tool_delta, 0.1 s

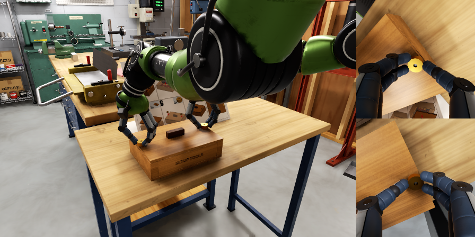R 88 340 710, 14 99 3, 97 -14 18, 19, tips 0 -20 145, 12 16 145, -12 17 146. L -109 340 596, 14 99 -3, -96 14 24, 19, tips 0 19 144, 12 -16 145, -12 -18 146. Base. Camera 427, 0 41 91, 100 0 0

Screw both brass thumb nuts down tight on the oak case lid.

R500500500501504475508t500496500i500506500m500506500 L500499499499496473508t500504499i500493500m500494500 B500500500
